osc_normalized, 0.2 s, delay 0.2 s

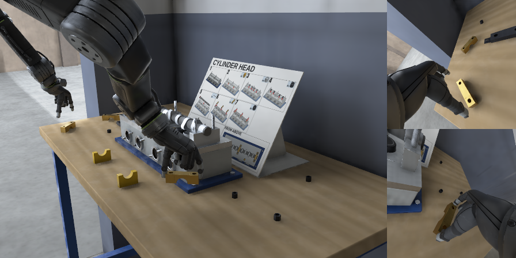R 438 -282 78, 0 -1 -100, 76 -65 0, 49, tips 13 -3 105, 12 79 105, 6 38 53, -8 34 48, -18 35 43. L 370 495 71, 0 -1 -100, -70 -71 1, 61, tips 13 11 103, 13 -89 104, 6 -36 62, -8 -34 55, -18 -33 50. Base. Camera 39 -1006 442, 49 82 -30, 85 -52 -3

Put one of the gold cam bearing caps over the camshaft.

[0.151, 0.086, 0.186, 0.000, 0.003, 0.216, 0.14, 0.000, 0.000, 0.000, 0.000, 0.000, 0.000, 0.000, 0.000, 0.000, -0.006, 0.005, -0.006, -0.002, 0.003, -0.008, 0.000, 0.000, 0.000, 0.000, 0.000, 0.000, -0.50, 0.000, 0.000, 0.000, 0.000, 0.000, 0.000, 0.000, 0.000, 0.000, 0.000, 0.000, 0.000, 0.000, 0.000, 0.000, 0.000, 0.000, 0.000]
